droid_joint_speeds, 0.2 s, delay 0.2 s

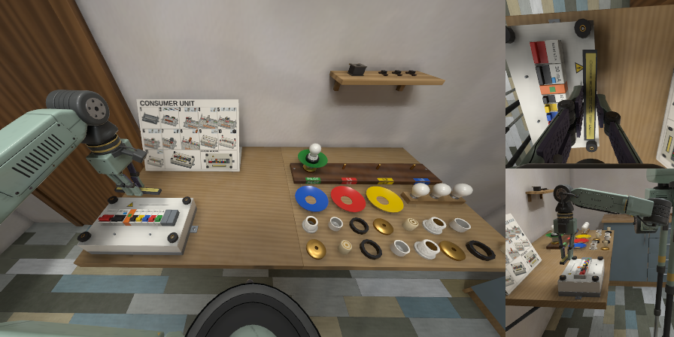R joints -96 105 77 97 73 100 90, 582 356 132, 1 1 -100, 100 -8 1, 17. Torso joints 581. Base. Head 0 42. Camera 239 0 517, 74 0 -67, 0 -100 0

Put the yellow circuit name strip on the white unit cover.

[-0.43, -0.05, -0.14, 0.45, -0.04, -0.03, -0.14, 1.00, 0.000, 0.000, 0.000, 0.00, 0.00, 0.00]
